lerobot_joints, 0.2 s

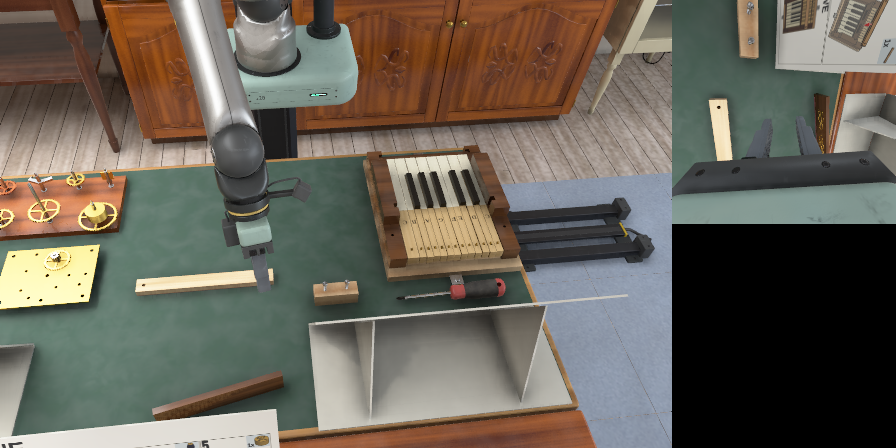R joints 26 46 32 88 -30 32 -83, 705 -35 123, 38 7 -92, 91 14 38, 31. Torso joints 496. Base. Camera 1243 6 891, -64 9 -76, 12 99 2
{"j1.pos": 26.1, "j2.pos": 45.5, "j3.pos": 32.0, "j4.pos": 87.7, "j5.pos": -30.0, "j6.pos": 32.2, "j7.pos": -82.9, "grip.pos": 28, "t1.pos": 495.7, "forward.pos": 0.0, "left.pos": 0.0, "turn_left.pos": 0.0}

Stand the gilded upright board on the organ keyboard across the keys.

{"j1.pos": 29.0, "j2.pos": 50.5, "j3.pos": 33.9, "j4.pos": 79.7, "j5.pos": -30.0, "j6.pos": 33.5, "j7.pos": -89.0, "grip.pos": 28, "t1.pos": 495.7, "forward.pos": 0.0, "left.pos": 0.0, "turn_left.pos": 0.0}
